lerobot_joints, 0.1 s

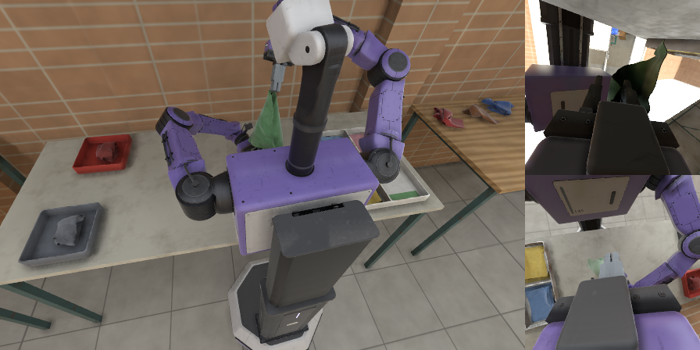R joints 128 25 86 83 30 -131 -61, 345 -20 1282, -55 28 -79, 8 96 28, 2. L joints 96 15 47 78 39 -107 86, 361 1 940, -85 -49 -20, 50 -87 0, 37. Torso joints 753. Base. Camera -306 190 1667, 63 -17 -76, -23 -97 3
{"right_j1.pos": 128.4, "right_j2.pos": 25.4, "right_j3.pos": 86.1, "right_j4.pos": 83.2, "right_j5.pos": 30.1, "right_j6.pos": -130.5, "right_j7.pos": -60.9, "right_grip.pos": 2, "left_j1.pos": 96.4, "left_j2.pos": 15.3, "left_j3.pos": 47.1, "left_j4.pos": 77.6, "left_j5.pos": 39.2, "left_j6.pos": -106.9, "left_j7.pos": 85.6, "left_grip.pos": 39, "t1.pos": 753.4, "forward.pos": 0.0, "left.pos": 0.0, "turn_left.pos": 0.0}

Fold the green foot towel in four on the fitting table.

{"right_j1.pos": 128.4, "right_j2.pos": 25.4, "right_j3.pos": 86.2, "right_j4.pos": 83.2, "right_j5.pos": 30.1, "right_j6.pos": -130.5, "right_j7.pos": -60.9, "right_grip.pos": 0, "left_j1.pos": 96.4, "left_j2.pos": 15.3, "left_j3.pos": 47.1, "left_j4.pos": 77.6, "left_j5.pos": 39.2, "left_j6.pos": -106.9, "left_j7.pos": 85.6, "left_grip.pos": 35, "t1.pos": 753.4, "forward.pos": 0.2, "left.pos": 0.0, "turn_left.pos": 0.0}
